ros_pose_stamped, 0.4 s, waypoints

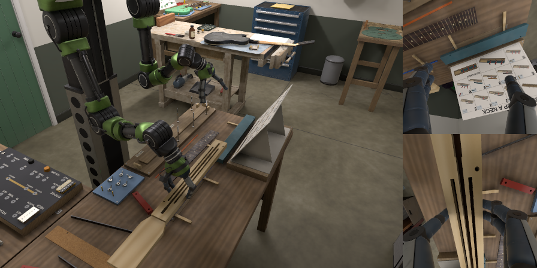R 617 -327 1027, 1 0 -100, -100 -1 -1, 51, tips 0 -42 145, 12 27 147, -12 26 147. L 479 217 1143, 42 0 -91, 39 91 18, 126, tips 0 75 145, 12 -74 147, -12 -74 147. Base. Camera 1032 -933 1787, -39 72 -57, 87 49 2
right_pose: {position: {x: 0.6174, y: -0.3265, z: 1.0269}, orientation: {x: -0.710, y: 0.704, z: -0.003, w: 0.003}}
right_gripper: {position: 0.0512}
right_thumb: {thumb_x: 0.0000, thumb_y: -0.0417, thumb_z: 0.1447}
right_index: {index_x: 0.0115, index_y: 0.0267, index_z: 0.1466}
right_middle: {middle_x: -0.0115, middle_y: 0.0265, middle_z: 0.1465}
left_pose: {position: {x: 0.4791, y: 0.2171, z: 1.1427}, orientation: {x: 0.213, y: 0.953, z: 0.047, w: 0.211}}
left_gripper: {position: 0.1261}
left_thumb: {thumb_x: 0.0000, thumb_y: 0.0752, thumb_z: 0.1454}
left_index: {index_x: 0.0115, index_y: -0.0741, index_z: 0.1465}
left_middle: {middle_x: -0.0115, middle_y: -0.0741, middle_z: 0.1465}
base: {forward: 0.0000, left: 0.0000, turn_left: 0.000}

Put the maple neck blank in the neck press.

right_pose: {position: {x: 0.4835, y: -0.3045, z: 1.0349}, orientation: {x: -0.707, y: 0.707, z: -0.002, w: 0.002}}
right_gripper: {position: 0.0364}
right_thumb: {thumb_x: 0.0000, thumb_y: -0.0063, thumb_z: 0.1346}
right_index: {index_x: 0.0115, index_y: -0.0033, index_z: 0.1354}
right_middle: {middle_x: -0.0115, middle_y: -0.0026, middle_z: 0.1356}
left_pose: {position: {x: 0.4794, y: 0.2169, z: 1.1427}, orientation: {x: 0.213, y: 0.953, z: 0.047, w: 0.211}}
base: {forward: -0.0016, left: 0.0011, turn_left: 0.000}
